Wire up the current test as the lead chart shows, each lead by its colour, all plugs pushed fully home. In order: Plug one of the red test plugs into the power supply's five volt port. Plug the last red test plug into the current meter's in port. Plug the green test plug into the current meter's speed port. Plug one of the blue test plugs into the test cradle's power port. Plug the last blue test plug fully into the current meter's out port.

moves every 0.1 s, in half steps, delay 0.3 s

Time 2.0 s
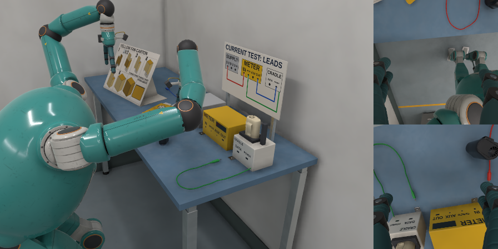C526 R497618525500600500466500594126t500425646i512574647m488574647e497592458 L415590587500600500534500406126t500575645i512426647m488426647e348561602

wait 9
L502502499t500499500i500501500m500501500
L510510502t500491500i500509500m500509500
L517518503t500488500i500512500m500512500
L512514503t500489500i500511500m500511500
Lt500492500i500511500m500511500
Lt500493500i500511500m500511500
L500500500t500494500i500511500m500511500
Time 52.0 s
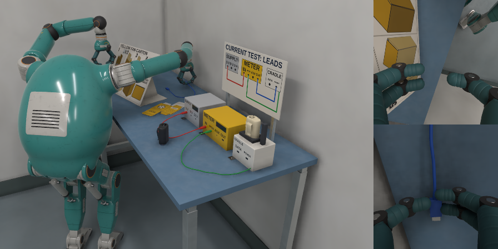C526 R497659734500600500410500457008t500485629i512507630m488513630e486601660 L380619688500600501424501435029t500524629i512477631m488477631e307575700

hold
R503494479500522500500
R510488456500544500500
R517484437500562500500
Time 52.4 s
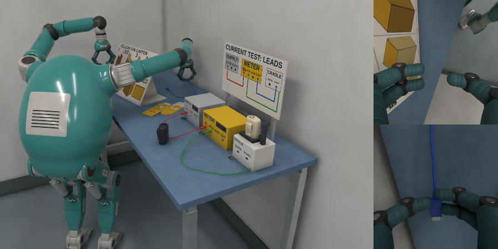C526 R497655734500600500410500457008t500485629i512507630m488513631e486599660 L380619688500600501424501435029t500524629i512477631m488477631e307575700

R518482428500572500500
R518478424500578500500
R518478424498580501500
R516480424498580501500
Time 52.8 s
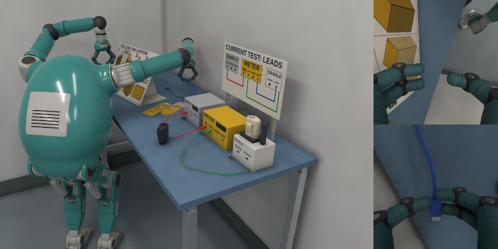C526 R499653726500600500401500484008t500485629i512507630m488513631e492597651 L380619688500600501424501435029t500524629i512477631m488477631e307575700

R513480423499578503500
R511482422501578502500
R509482423500580500500
R505482425498580501500
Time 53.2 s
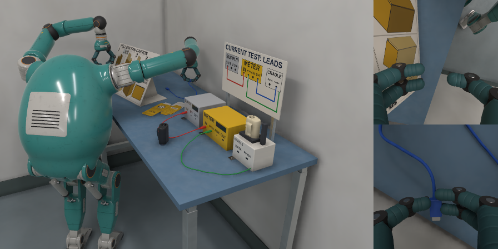C526 R502648709501600500409501542008t500485629i512507630m488513631e498593635 L380619688500600501424501435029t500524629i512477631m488477631e307575700

R503482426499578503500
R499482426501578502500e497484427
R494482426500578500500
R490482425498578501500
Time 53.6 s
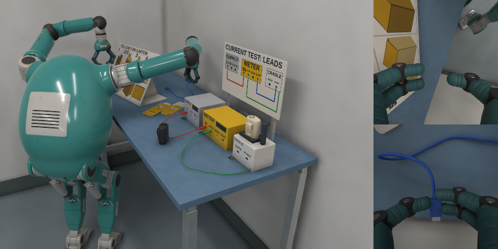C526 R504644693501600500448500585008t500485629i512507630m488513631e500588618 L380619688500600501424501435029t500524629i512477631m488477631e307575700

R487482424498578501500
R479482426500578500500
R468482426501578502500
R451482426499574503500
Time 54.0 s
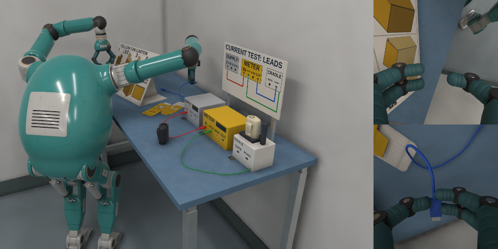C526 R504640676501600500503500600008t500485629i512507630m488513631e499584602 L380619688500600501424501435029t500524629i512477631m488477631e307575700

R432482428498568501500e470492430
R414484438498554501500
R408484448501540502500
R418488461501528502500
